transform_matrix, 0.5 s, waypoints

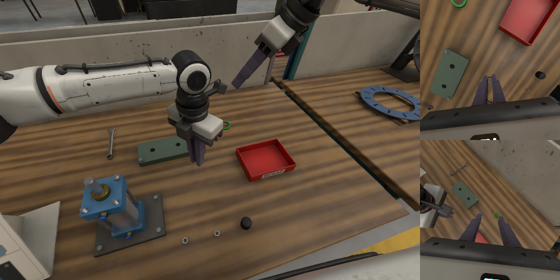R 566 -194 261, 35 35 -87, 71 -71 0, 50. L 443 -40 91, -1 1 -100, -74 -67 0, 12. Base. Camera 147 -17 499, 66 -14 -74, -20 -98 0
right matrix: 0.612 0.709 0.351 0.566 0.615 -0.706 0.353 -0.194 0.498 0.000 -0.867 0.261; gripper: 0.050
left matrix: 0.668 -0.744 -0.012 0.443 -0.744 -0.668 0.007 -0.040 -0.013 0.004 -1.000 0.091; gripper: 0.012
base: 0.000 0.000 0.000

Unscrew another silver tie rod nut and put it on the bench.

right matrix: 0.612 0.709 0.351 0.565 0.615 -0.705 0.354 -0.193 0.498 -0.001 -0.867 0.260
left matrix: 0.573 -0.819 -0.001 0.452 -0.819 -0.573 0.002 -0.052 -0.002 0.000 -1.000 0.017; gripper: 0.000
